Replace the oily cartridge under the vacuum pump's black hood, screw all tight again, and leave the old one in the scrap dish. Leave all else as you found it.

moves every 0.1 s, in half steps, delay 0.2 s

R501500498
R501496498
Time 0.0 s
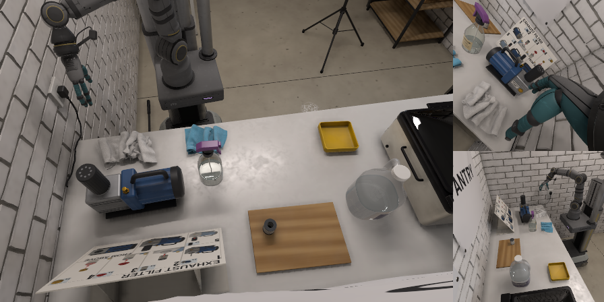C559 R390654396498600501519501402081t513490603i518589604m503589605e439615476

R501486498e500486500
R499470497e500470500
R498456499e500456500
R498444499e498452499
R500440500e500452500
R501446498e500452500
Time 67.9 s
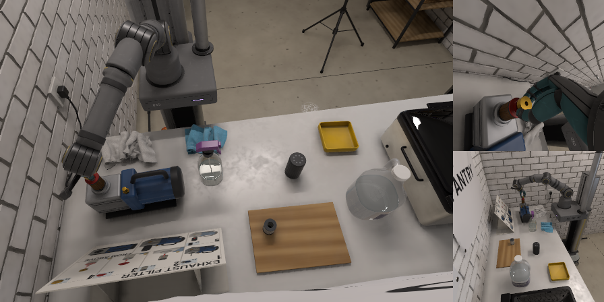C559 R399670336502600501417501556021t514523604i517557605m503555605e443609393

R500498500500374500500
R498498499500378500500
R498496499498380499500
R498496499498390499500
R498498499498400499500
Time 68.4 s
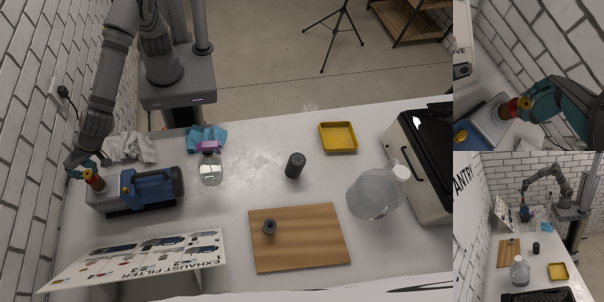C559 R397670334500600502407501463021t514523604i517557605m503555605e444591412

R498498499500412500500
R498498499500420500500
R497498498500424500500t499512497m500496499
R497498498499426497500
R497498498499426497500
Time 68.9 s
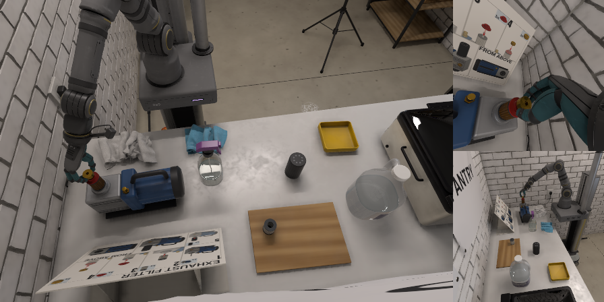C559 R398670333499600502457502410021t513523604i518557605m503555605e432586422

R499498497499424497500e409522517
R499498497499416497500
R498498499499408497500
R498500499500396496500
R498500499500386496500
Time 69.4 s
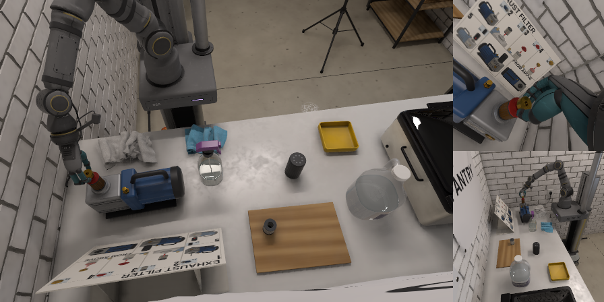C559 R398670333497600502517502401021t512523604i518557605m503556605e414589426

R498500499500380496500
R500500500500376496500
R500500500501376498500
R500500500503380499500
R502494501503416499500
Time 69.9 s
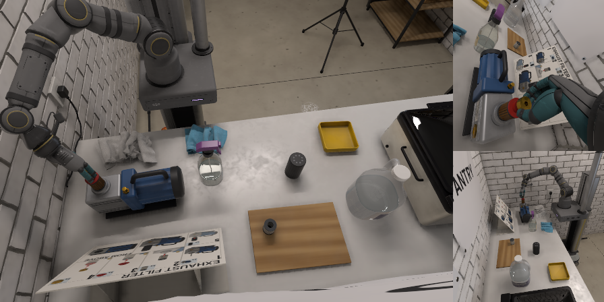C559 R400670332498600498588501453021t512523604i518557605m503556605e396605419

R502486501503458499500
R501472503503488499500
R501464503
R500472500
hold
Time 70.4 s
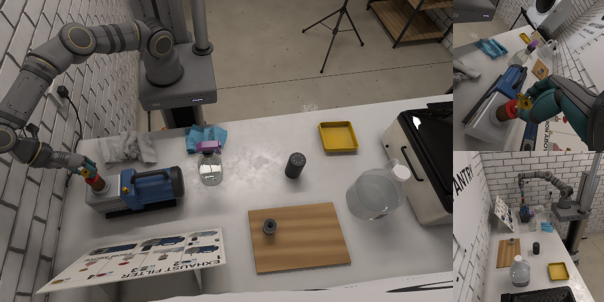C559 R401666333499600498600501499021t512523604i518557605m503556605e397618405

R500496500
R500498500
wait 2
R504474500500512500500
R515448497500526500500
R545430487500546500500
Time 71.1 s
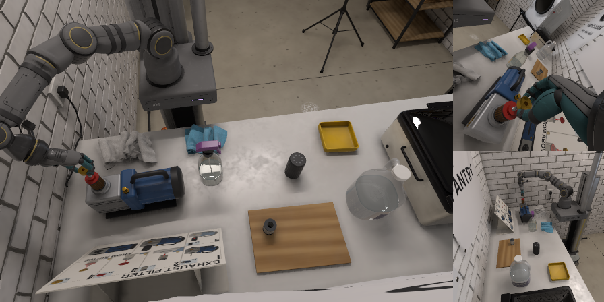C559 R401664333499600499600501499021t512523604i518557605m503556605e398617405

R579436472500558500500
R611460460500562500500
R630488455500560500500
R640508454498556499500
R643516453498554499500
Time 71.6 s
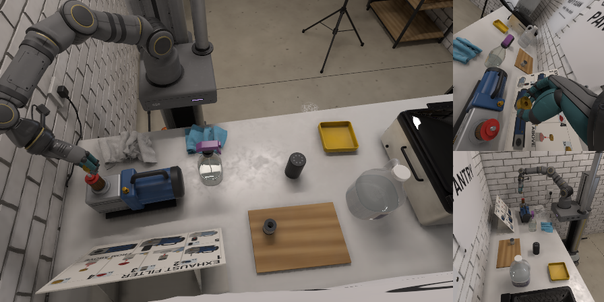C559 R412652328498600500594501465021t512523604i518557605m503556605e402605411

R643518453498554499500t502512497m501495498
R640520454498554499500
R639520451498554499500
R639518449498554499500
R640518450497554501500
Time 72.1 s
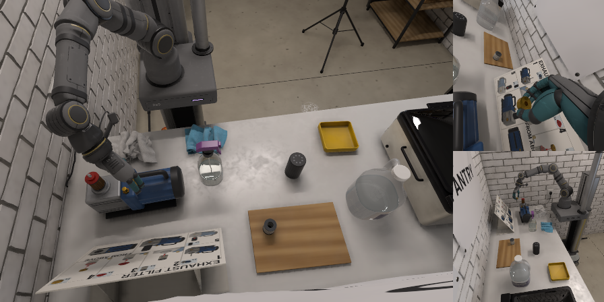C559 R443655317498600501570502429021t513523604i518557605m503556605e416596411

R642520455497554501500
R643530469497550501500
R639540484497546501500
R630552506497540501500
R621562526497534501500
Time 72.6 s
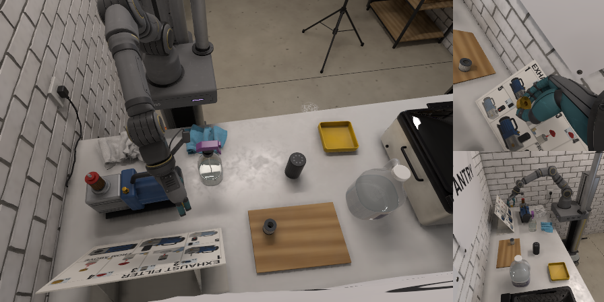C559 R474660307499600501535502406021t513523604i518557605m504555605e439596404

R609574552497526501500
R595582571499516502500
R582586587500508500500
R569586593500504500500
R560586595
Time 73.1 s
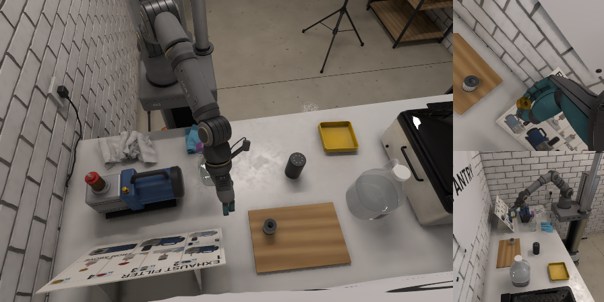C559 R500675314499600501511501401021t513523604i518557605m504555605e461600406

R558586596
R556586595
R554588594e570530550
R548598581
R537608563
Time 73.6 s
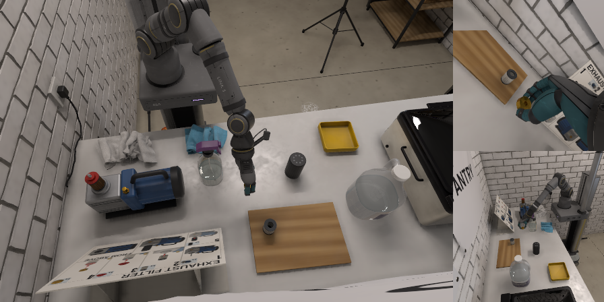C559 R515695335499600501510501400021t513523604i518557605m504555605e477603416

R520606537
R508592518
R501566505
R500544500
R499522497
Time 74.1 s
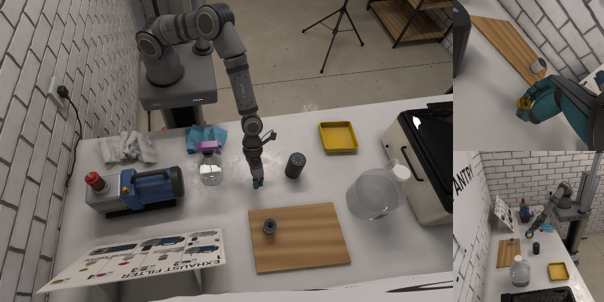C559 R523718348498600501509501400021t513523604i518557605m504555605e492616423

Rt500509498i500494499m500497499
R498502499500498500500t500503500i500498500m500499500
R498500499t500499500i500501500m500501500
Rt500499500i500501500m500501500
Rt500498500i500502500m500502500
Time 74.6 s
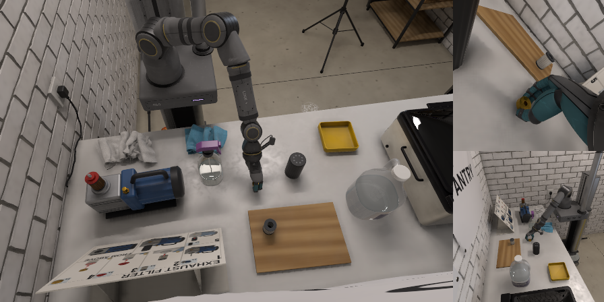C559 R523724348498600501510501400022t513522604i518557605m504556605e494621423

Rt500498500i500503500m500503500
Rt500494500i500506500m500507500
Rt500493500i500506500m500508500
Ri500504500
Rt500497500
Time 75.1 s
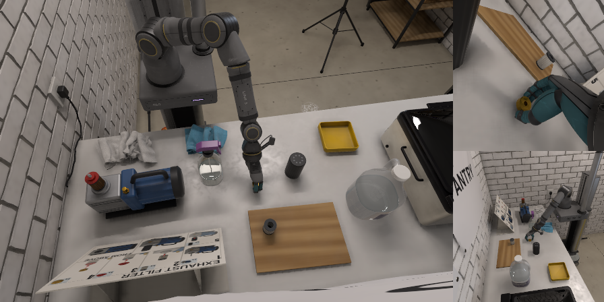C559 R523724348498600501510501401032t513518605i518563605m504561605e494621423

R498496499
R498476499500508500500
R498450499500520500500t500499500i500501500m500501500
R485420487500536500500t500498500
R467402469500548500500
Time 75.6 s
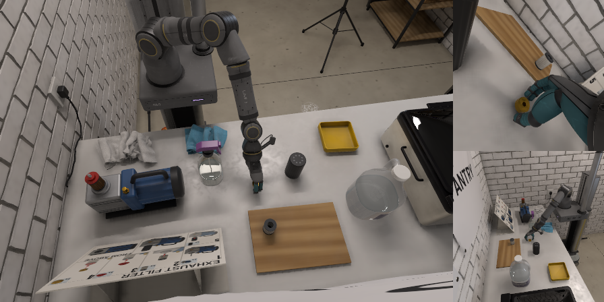C559 R523722348498600501508501400039t513513605i518565605m504566605e494621423

R446394450500556500500t500499500i500501500
R434394439500558500500
R430394434500558500500
R430394434500558500500
R429398436500558500500
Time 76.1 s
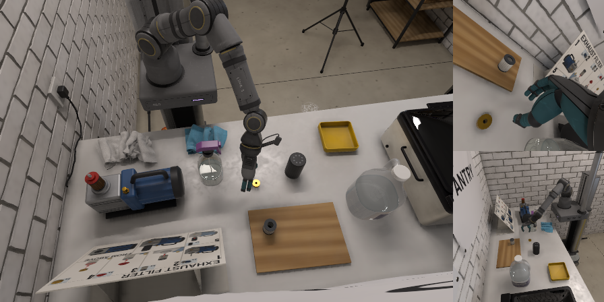C559 R513700340499600501469501405042t513512605i518566605m504566605e487610421

R428402437502558501500
R419406441502556501500
R408410444500552500500
R393422457499544502500
R382434468499538502500
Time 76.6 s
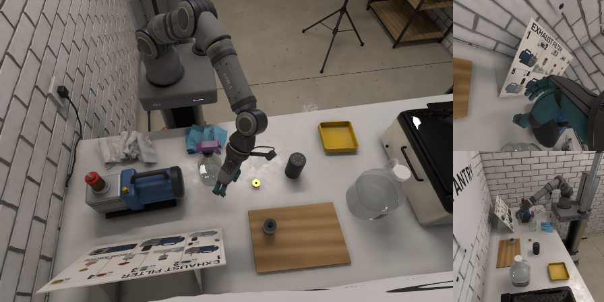C559 R496678326500600502430501428042t513512604i518567605m504566605e480607414

R371450483500530500500
R364464495500522500500
R360478507500514500500
R362486515
R362494522
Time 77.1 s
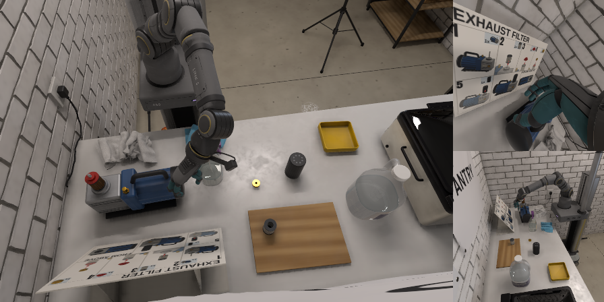C559 R468665322501600501414501448042t513512604i518567605m504566605e471602411

R363500525
R363504525502500501500
R361504524
R361504524
R362504526
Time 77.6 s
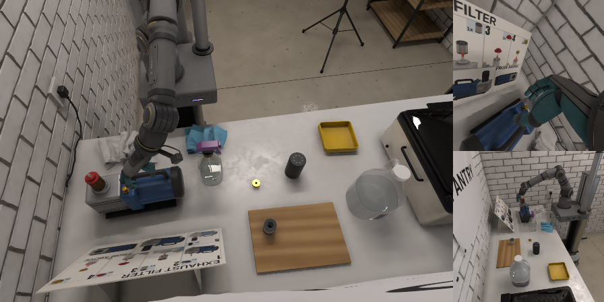C559 R437664327500600502413501450042t513512604i518567605m504566605e460592416

R365504526
R370502521
R389502516
R411500513
R447500508
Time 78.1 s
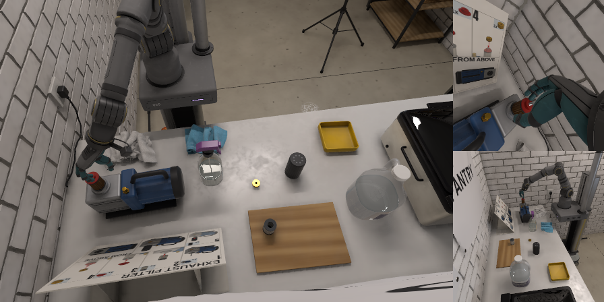C559 R406665333500600502413501450042t513512604i518567605m504566605e450589417

R475500504
hold
hold
hold
hold
hold
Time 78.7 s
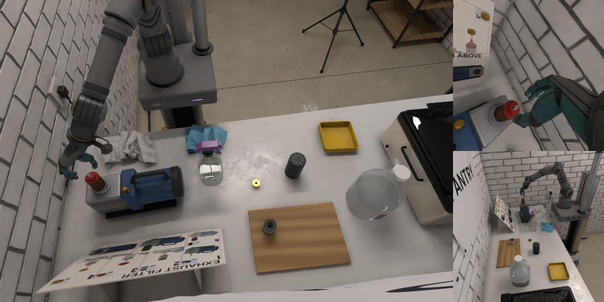C559 R397665334500600502413501450042t513512604i518567605m504566605e446588417

R501516498t500501500
R500532496t500505500i500497500m500498500
R500544496t500503500i500498500m500497500
R499542497t500503500m500498500
R500528500t500507499i500495499m500497499
R499514502t500504500i500495500m500495500
Rt500504500m500495500
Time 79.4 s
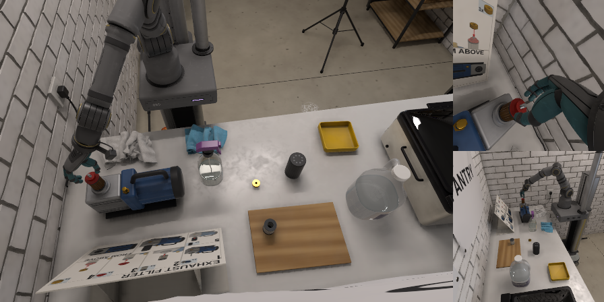C559 R397672334500600502413501450037t513515605i518565605m504564605e447590413

R498500499500498500500t500503500i500497500m500496500
Rt500503500i500496500m500495500
Rt500504500i500496500m500495500
Rt500499500i500496500m500499500
Ri500496500m500500499
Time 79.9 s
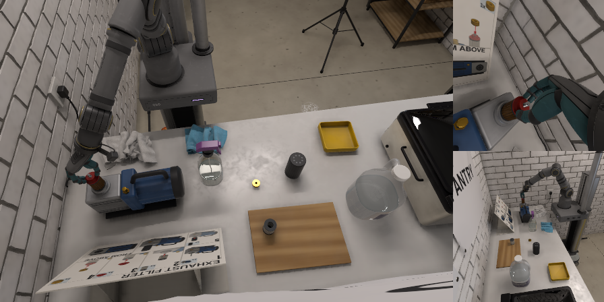C559 R397674334500600502414501449026t513520604i518559605m504559605e448591413

Rt500503499i500499500m500498499
Rt500508498i500497499m500496499
Rt500509499
hold
Rt500508499i500498500
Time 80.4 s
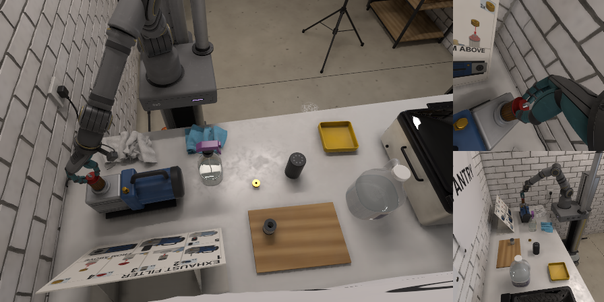C559 R397674334500600502414501449024t513521604i518556605m503558605e447591413

R500500500t501509498i499497500m500494499
Rt501510497i499496499m500494498
Rt501512497i500495499m500492498
Ri500494498
Rt500508498i500497499m501493498
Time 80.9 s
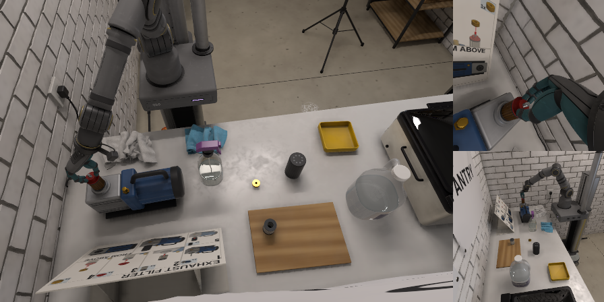C559 R397673334500600502414501449021t513523604i517554605m503558606e448591413

Rt500509498i500496499
Rt500512497i500495499m501492498
R500502500500498500500
hold
Rm500492497
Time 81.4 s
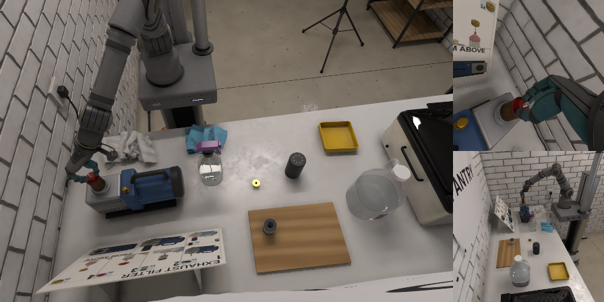C559 R397673334500600502414501449020t513523604i518553605m503558606e448591413

hold
hold
R500500500500498500500
hold
hold
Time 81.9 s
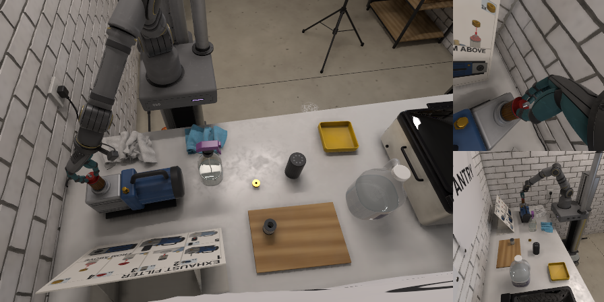C559 R397673334500600502414501449020t513523604i518553605m503558606e447591413

Rt501510498i499494498m501497499
Rt501508498i499495498m500498500
hold
Rm500498500
hold
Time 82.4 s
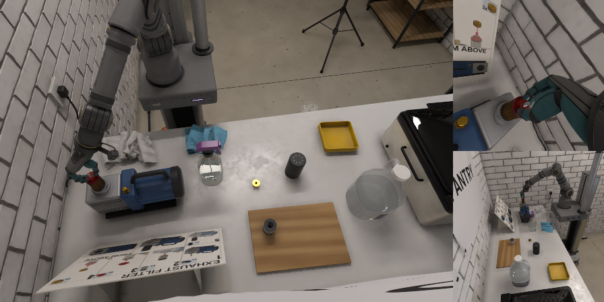C559 R397673334500600502415501448017t512524604i518554605m503554605e447590413

hold
R498484499
R500468500
R500454500
R500452500
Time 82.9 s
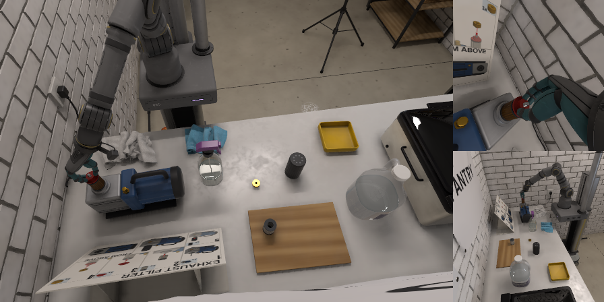C559 R397672334500600502415501448018t512524604i518554605m503554605e447590414

R500466500
hold
hold
hold
R526500494501494498500
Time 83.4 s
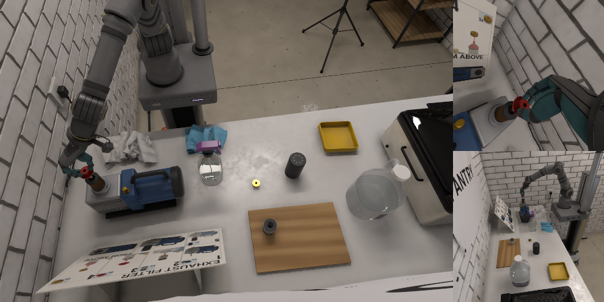C559 R398665334500600502415500448018t512524604i518554605m503554605e446588417

R559498490501490498500
R599498485500486500500
R624500482500484500500
R638500481500482500500
R645500480500480500500
R645498480500480500500
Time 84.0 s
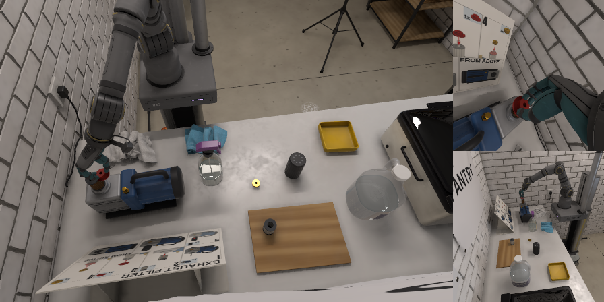C559 R413664331500600502419501441018t512524604i518554605m503554605e449587419

R647500479501480498500
R643500477501480498500
R642500474501480498500t502509498i500493498m500497499
R641498473498480499500t502511497i500492498
R639496476498480499500
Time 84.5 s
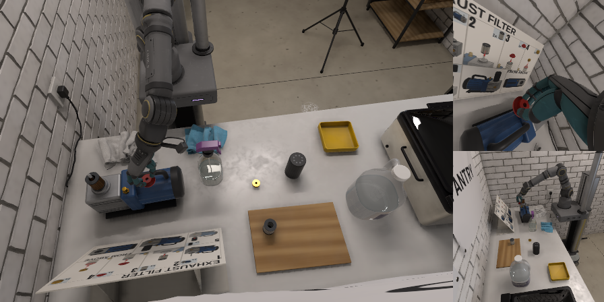C559 R446664326500600502429501429017t512524604i518554605m503554605e458590420

R640498486498480499500t502512497i499491498m500497499
R642506499500478500500
R637524515500476500500
R628542530501474498500
R609562552501476498500
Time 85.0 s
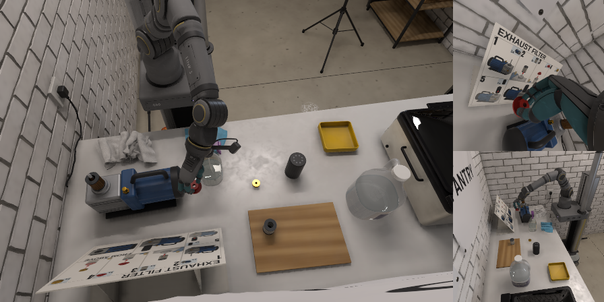C559 R479664322499600502441501419017t513525604i518554605m503554605e468596416

R591576567499476497500
R570588582498478499500t500508498i500493498m501498499
R554596594500478500500
R543598601500480500500
R539598604501480498500
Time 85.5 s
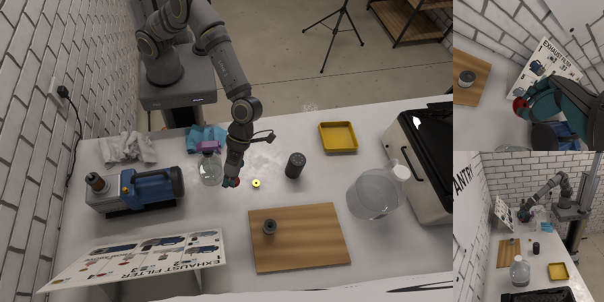C559 R504679333499600501458501409017t513525604i518554605m503554605e477600420

R539596604501480498500
R539596601500480500500
R540596599500480500500
R538594594500482500500e546544548
R529588570501484498500
